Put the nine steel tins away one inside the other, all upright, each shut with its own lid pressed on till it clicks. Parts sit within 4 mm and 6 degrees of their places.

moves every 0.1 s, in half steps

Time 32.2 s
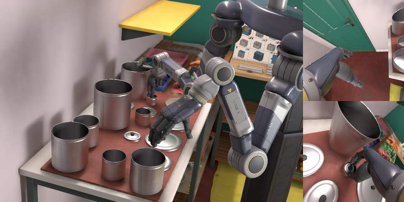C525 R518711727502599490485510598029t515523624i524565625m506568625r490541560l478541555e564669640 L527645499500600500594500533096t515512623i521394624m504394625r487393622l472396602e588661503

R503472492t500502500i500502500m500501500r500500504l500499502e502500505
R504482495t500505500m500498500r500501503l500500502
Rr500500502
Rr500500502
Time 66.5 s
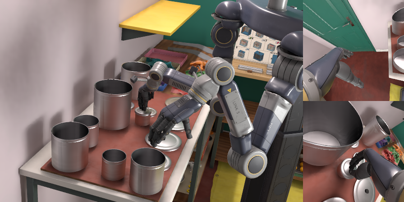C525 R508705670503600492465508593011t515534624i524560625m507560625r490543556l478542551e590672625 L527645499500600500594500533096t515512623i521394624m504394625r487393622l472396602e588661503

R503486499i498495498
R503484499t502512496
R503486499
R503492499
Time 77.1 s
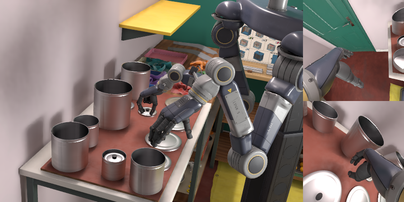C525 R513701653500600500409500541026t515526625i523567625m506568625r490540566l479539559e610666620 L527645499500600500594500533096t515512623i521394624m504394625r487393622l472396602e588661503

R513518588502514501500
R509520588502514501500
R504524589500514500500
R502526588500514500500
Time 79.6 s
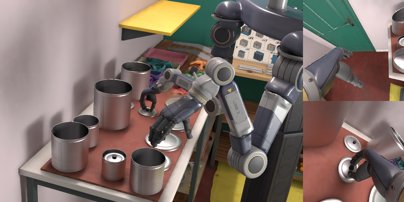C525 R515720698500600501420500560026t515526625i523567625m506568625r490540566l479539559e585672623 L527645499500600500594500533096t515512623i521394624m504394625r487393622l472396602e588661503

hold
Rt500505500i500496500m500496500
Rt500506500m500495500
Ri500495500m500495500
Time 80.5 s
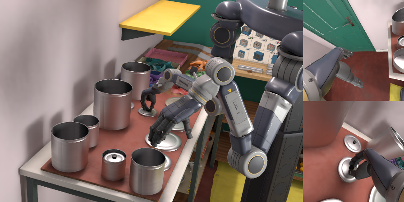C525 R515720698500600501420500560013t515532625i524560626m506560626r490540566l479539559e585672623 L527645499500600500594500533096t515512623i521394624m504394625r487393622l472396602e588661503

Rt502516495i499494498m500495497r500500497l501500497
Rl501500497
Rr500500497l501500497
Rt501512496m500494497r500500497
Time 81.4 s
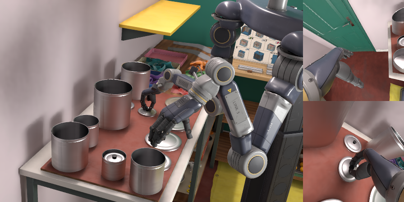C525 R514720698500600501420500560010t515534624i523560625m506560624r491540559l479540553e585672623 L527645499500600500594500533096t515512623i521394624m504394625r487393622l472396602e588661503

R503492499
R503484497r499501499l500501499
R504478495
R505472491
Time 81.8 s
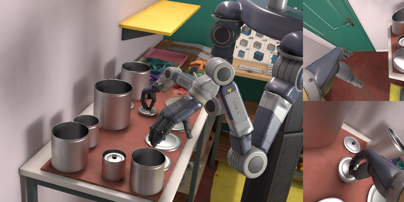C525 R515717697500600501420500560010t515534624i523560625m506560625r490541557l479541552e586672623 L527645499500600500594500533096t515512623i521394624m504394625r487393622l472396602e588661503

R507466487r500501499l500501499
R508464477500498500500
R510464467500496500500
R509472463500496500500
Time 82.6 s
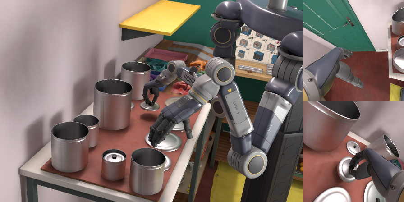C525 R517706688501600500418500557010t515534624i523560625m506560625r490542556l478542551e593671621 L527645499500600500594500533096t515512623i521394624m504394625r487393622l472396602e588661503

hold
R503498486500498500500
R504494472500496500500t500511497i499495499m500495498r500501499
R505490455500494500500t500510497
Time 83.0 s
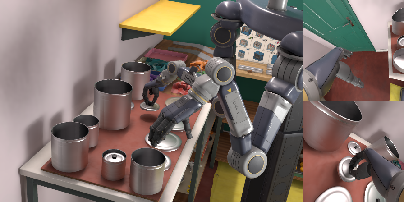C525 R517706686501600501417500555011t515534624i523560625m506560625r490542556l478542551e595671620 L527645499500600500594500533096t515512623i521394624m504394625r487393622l472396602e588661503

R505486440499492502500t500509497m500496498
R504484425499490502500
R501482413500488500500t500508497
R496482409500488500500t501508498i500496499e538486495
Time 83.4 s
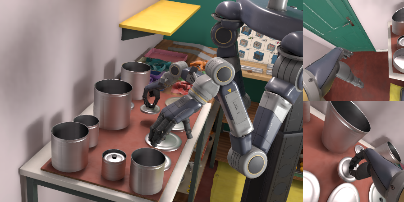C525 R517702670500600501413500549011t514534624i523560625m507561625r490543556l478542551e606668619 L527645499500600500594500533096t515512623i521394624m504394625r487393622l472396602e588661503

R492484410500488500500
R486484410500486500500m499496499
R479484410500486500500
R479484412500486500500
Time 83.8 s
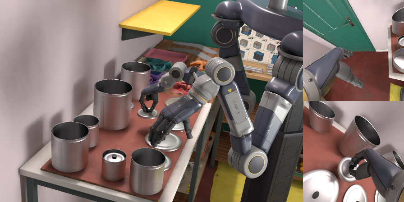C525 R513698650500600501408500540011t514534624i524560625m506561625r490543556l478542551e611666620 L527645499500600500594500533096t515512623i521394624m504394625r487393622l472396602e588661503

R477486411500484500500
R475486410500484500500
R474484412500486500500
R474486412500484500500
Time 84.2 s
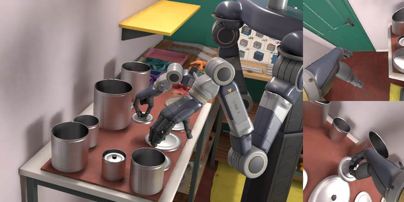C525 R507695631500600502405500530011t514534624i524560625m506561625r490543556l478542551e608667625 L527645499500600500594500533096t515512623i521394624m504394625r487393622l472396602e588661503

R474488412499484502500
R472490411499484502500
R472494411500484500500
R472496411500486500500
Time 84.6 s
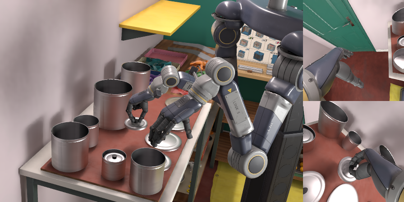C525 R501693612500600502402499518010t515534624i524560625m506561625r490543556l478542551e597670629 L527645499500600500594500533096t515512623i521394624m504394625r487393622l472396602e588661503

R475498410498486499500
R477500411498484499500
R479502412499482502500
R477502411499484502500
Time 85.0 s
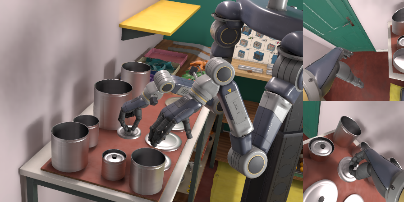C525 R495693593499600502400499506010t515535624i524560625m506561625r490543556l478542551e583672630 L527645499500600500594500533096t515512623i521394624m504394625r487393622l472396602e588661503

R477504411500486500500
R475506410500488500500
R474508414498490499500
R476510425497492501500
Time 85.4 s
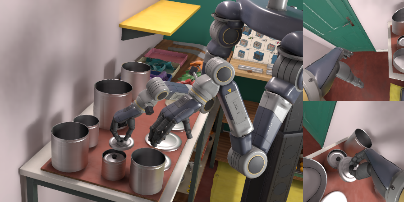C525 R489694576500600502400500498010t515535624i524560625m506561625r490543556l478542551e567670627 L527645499500600500594500533096t515512623i521394624m504394625r487393622l472396602e588661503

R480510438499494502500t502507498i498495498
R485510452
R489508466
R496506482
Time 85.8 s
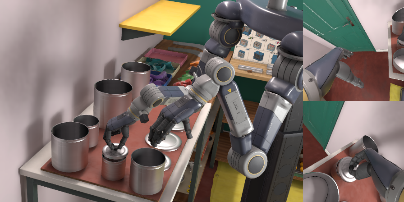C525 R484696563499600502400499494010t515534624i523560625m506560625r490543556l478542551e558668623 L527645499500600500594500533096t515512623i521394624m504394625r487393622l472396602e588661503

Rt500506499i500496499m501497499
Rt500504499i500497499m501498499r500500501l500500501
Rl500499501
Rt500506498r500500502
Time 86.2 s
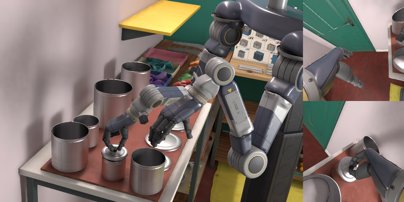C525 R484696562499600502400499494011t515533625i524559625m507560625r490543556l478542551e558668623 L527645499500600500594500533096t515512623i521394624m504394625r487393622l472396602e588661503

Rl501499501
R502504501497498501500
hold
R504506499t501506498
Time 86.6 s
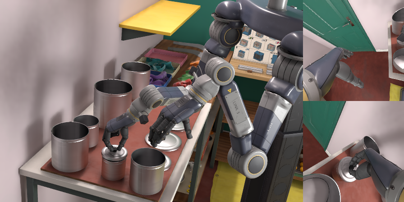C525 R484697562499600501400499494011t515534624i524560625m507561625r490543558l479541552e559668623 L527645499500600500594500533096t515512623i521394624m504394625r487393622l472396602e588661503

R504506499499500502500
R503506499r499500499
R503506499m499497499
R503508499l500501499
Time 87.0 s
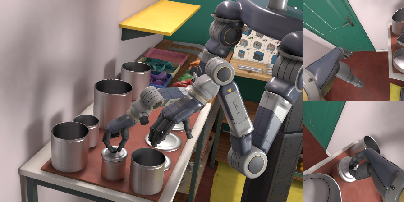C525 R484698562498600500400498494011t515534624i524560625m506561625r490543557l479541552e560669623 L527645499500600500594500533096t515512623i521394624m504394625r487393622l472396602e588661503

R503508499t501507499r500500499
R503506499i499496499
R503506499t501507498m500496498
R503506499
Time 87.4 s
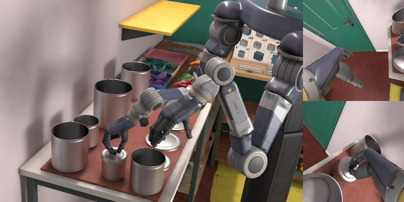C525 R484699562498600500400498494010t515534624i524560625m506561625r490543557l478542551e560669623 L527645499500600500594500533096t515512623i521394624m504394625r487393622l472396602e588661503

hold
hold
hold
R503502499
R503504499
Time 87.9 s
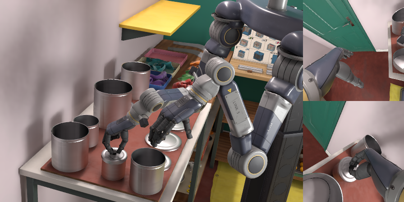C525 R484700562498600500400498494010t515534624i524560625m506560625r490543557l478542551e560669624 L527645499500600500594500533096t515512623i521394624m504394625r487393622l472396602e588661503

R503506499
R503506499
R503508499
Rt501508498
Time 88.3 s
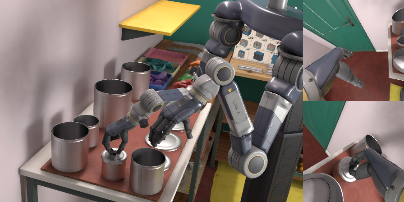C525 R484700562498600500400498494011t515534624i524559625m506560624r490543557l478542551e560669624 L527644499500600500594500533096t515512623i521394624m504394625r487393622l472396602e588661503

R504510499
Rm501497499
R504512499
R504514501
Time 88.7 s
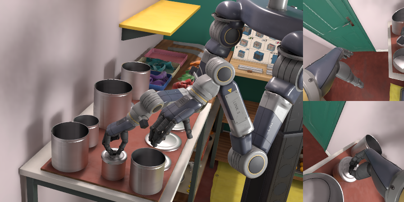C525 R484701562497600500400497494011t515534624i524560625m506560624r490543557l478542551e561669624 L527644499500600500594500533096t515512623i521394624m504394625r487393622l472396602e588661503

R504516499
R504518499
R504518499
R504520499
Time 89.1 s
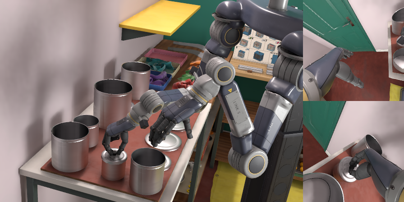C525 R484701562497600500400497493011t515534624i524560625m507561625r490543557l478542551e561669624 L527644499500600500594500533096t515512623i521394624m504394625r487393622l472396602e588661503

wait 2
R504514499t501513496i499494498m499494498
R504510499t502516495i498492497m499493497
R503506499500500500500
R504504499
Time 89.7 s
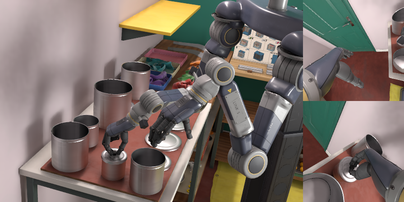C525 R484701562498600500400498494010t515534624i523559625m506560624r490543557l478542551e561669624 L527645499500600500594500533096t515512623i521394624m504394625r487393622l472396602e588661503

R504500501m500494498
R504498501
R503496499
R503494499t501512496i499493498
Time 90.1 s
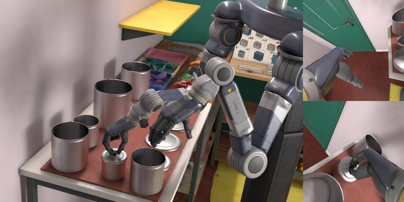C525 R484700562498600500400498494009t515535624i523559625m506560625r490543557l478542551e561669624 L527645499500600500594500533096t515512623i521394624m504394625r487393622l472396602e588661503

R503488499t501509497i499494498m500495498r500501499
R503484499t501509497
R503486499i500499500
R503490499t500503499
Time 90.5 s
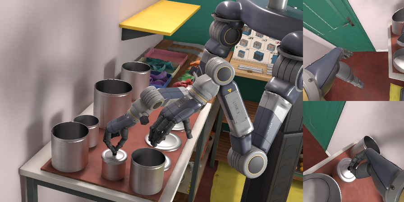C525 R484697562498600500400498494000t516543621i523555624m506556623r490544556l478542551e560669623 L527644499500600500594500533096t515512623i521394624m504394625r487393622l472396602e588661503

R503494499t500504499i500499500m500499500r500499500
Rt499495503i501499501m501500502r500497510l501497509
Rt499495503r500497510
Rt500497503i501498501m501499502
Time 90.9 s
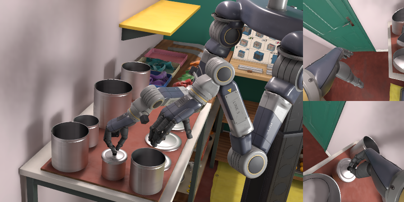C525 R484697562498600500400498494000t515540624i524554625m506556625r490540565l479539559e560669623 L527644499500600500594500533096t515512623i521394624m504394625r487393622l472396602e588661503

Rt500492501i500507501m500506501r500500502l500500502
R503500499t500487500i500513500m500512500r500500501
R503500499501502498500
R502502501
